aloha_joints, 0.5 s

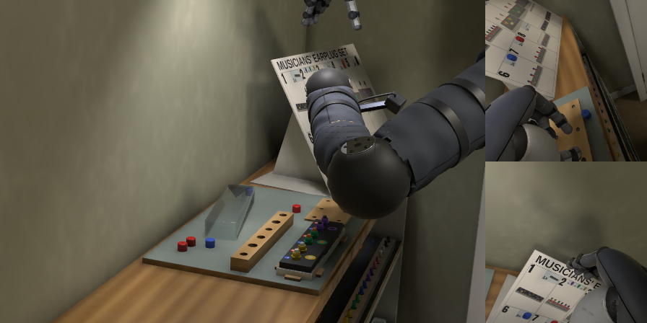R joints 106 9 -75 86 -112 99 -107, 550 46 344, 0 0 -100, 100 0 0, 96, tips 15 -12 123, 21 106 124, 4 106 125, -13 107 122, -28 104 102. L joints 24 65 -32 128 -99 61 170, 395 186 76, -6 -10 -99, -52 85 -6, 8, tips 15 -30 124, 16 -63 125, 6 -44 75, -10 -40 66, -21 -39 60. Torso joints 665. Camera -274 1198 446, 65 -71 -27, -74 -68 3
[0.421, 1.129, -0.550, 2.240, -1.722, 1.070, 2.960, 0.09, 0.015, -0.030, 0.124, 0.016, -0.063, 0.125, 0.006, -0.044, 0.075, -0.010, -0.040, 0.066, -0.021, -0.039, 0.060, 1.853, 0.155, -1.317, 1.505, -1.948, 1.730, -1.869, 1.00, 0.015, -0.012, 0.123, 0.021, 0.106, 0.124, 0.004, 0.106, 0.125, -0.013, 0.107, 0.122, -0.028, 0.104, 0.102, 0.665]

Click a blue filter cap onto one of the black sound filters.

[0.548, 0.920, -0.677, 2.248, -1.910, 1.193, 2.995, 0.13, 0.015, -0.028, 0.124, 0.015, -0.066, 0.125, 0.006, -0.044, 0.074, -0.010, -0.040, 0.065, -0.021, -0.039, 0.060, 1.852, 0.155, -1.317, 1.505, -1.947, 1.730, -1.869, 1.00, 0.015, -0.012, 0.123, 0.021, 0.106, 0.124, 0.004, 0.106, 0.125, -0.013, 0.107, 0.122, -0.028, 0.104, 0.102, 0.665]
